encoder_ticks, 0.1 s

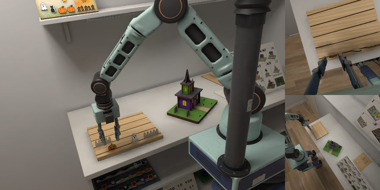R joints -56 32 -1 106 -13 37 66, 353 389 87, 17 -1 -98, -2 -100 0, 47. Torso joints 388. Base. Camera -417 529 650, 83 -34 -44, -42 -90 -10
1410,2410,2031,3258,1905,2469,2796,47,388,0,0,2048

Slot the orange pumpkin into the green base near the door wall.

1411,2428,2029,3265,1906,2441,2803,47,388,0,0,2048
